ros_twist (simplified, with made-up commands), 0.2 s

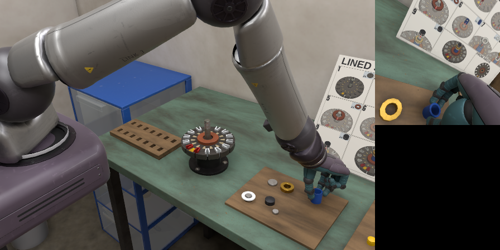R 540 -324 38, -1 0 -100, 94 -35 -1, 21, tips 15 26 125, 24 61 126, 6 61 126, -10 40 66, -21 39 60. Base. Camera -128 -538 592, 64 60 -48, 66 -75 -6

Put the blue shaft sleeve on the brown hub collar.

twist: {linear: {x: -0.003, y: 0.001, z: 0.014}, angular: {x: 0.00, y: 0.00, z: 0.00}}
gripper: {position: 0.005}
thumb: {thumb_x: -0.001, thumb_y: 0.014, thumb_z: 0.000}
index: {index_x: -0.001, index_y: -0.005, index_z: -0.003}
middle: {middle_x: 0.000, middle_y: -0.010, middle_z: -0.002}
ring: {ring_x: 0.000, ring_y: 0.000, ring_z: 0.000}
little: {little_x: 0.000, little_y: 0.000, little_z: 0.000}
cmd_vel: {linear: {x: 0.000, y: 0.000}, angular: {z: 0.00}}
